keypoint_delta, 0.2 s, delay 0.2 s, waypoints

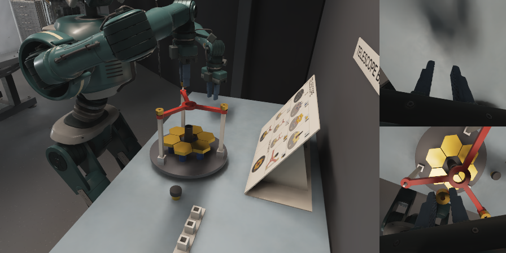R -13 303 821, 1 100 -2, 31 -2 -95, 22. L 107 472 1098, 0 100 0, 65 0 -76, 28. Base. Camera 1382, 1 50 87, 100 -1 0

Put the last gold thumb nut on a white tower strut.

R500520583500499474505500530 L500499499500501501500500501 B500500500
